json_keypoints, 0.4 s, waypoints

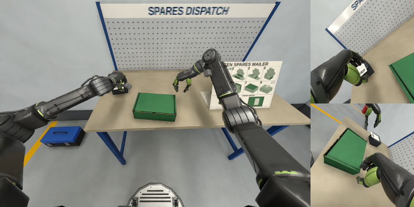R 606 -157 145, 1 0 -100, 22 98 0, 30, tips 15 24 125, 21 69 126, 5 69 126, -13 70 122, -28 72 109. L 625 193 166, 47 -1 -88, -88 4 -47, 42, tips 15 -18 124, 21 -75 125, 4 -74 125, -12 -75 121, -27 -77 109. Base. Head 0 45. Camera 106 1 533, 70 0 -71, 0 -100 0
{"right": {"points": [605.2, -156.6, 265.3, 600.3, -180.9, 145.3, 611.3, -132.2, 145.4], "thumb": [14.9, 24.2, 124.6], "index": [20.5, 69.3, 125.7], "middle": [4.5, 69.0, 125.7], "ring": [-12.7, 70.0, 121.9], "little": [-27.6, 71.8, 109.3]}, "left": {"points": [569.0, 194.2, 272.2, 597.7, 193.9, 151.7, 652.1, 191.2, 180.4], "thumb": [15.2, -18.0, 123.7], "index": [21.2, -74.8, 125.5], "middle": [4.2, -74.5, 125.1], "ring": [-12.5, -75.2, 121.4], "little": [-27.3, -77.3, 109.1]}, "base": [0.0, 0.0, 0.000], "head": [-0.001, 0.787]}

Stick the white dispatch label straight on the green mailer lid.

{"right": {"points": [605.6, -155.9, 265.4, 600.3, -180.3, 145.4, 611.4, -131.5, 145.5], "thumb": [14.8, 24.1, 124.7], "index": [20.5, 69.1, 125.8], "middle": [3.5, 69.7, 125.9], "ring": [-12.8, 69.8, 121.9], "little": [-27.7, 71.5, 109.3]}, "left": {"points": [596.2, 249.8, 268.9, 634.3, 251.5, 151.2, 685.1, 254.9, 183.0], "thumb": [14.5, -19.0, 124.3], "index": [21.2, -74.4, 125.1], "middle": [4.2, -74.3, 124.7], "ring": [-12.5, -75.0, 121.3], "little": [-27.3, -77.2, 109.1]}, "base": [0.2, 0.0, 0.000]}
